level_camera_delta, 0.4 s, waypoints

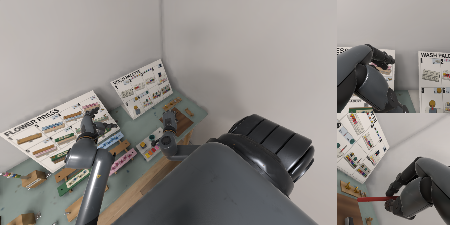R 15 565 399, 29 72 64, -21 -60 77, 0, tips 17 33 123, 24 53 125, 6 44 70, -13 40 62. L -306 462 319, 24 65 73, 79 30 -53, 96, tips 17 13 122, 29 -106 123, 6 -107 125, -18 -107 121. Base. Camera 1535, 0 79 61, 100 0 0

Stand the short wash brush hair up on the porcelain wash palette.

R451509455506467463500t500503500i500497499m500500501r500500501 L500500500 B500500500
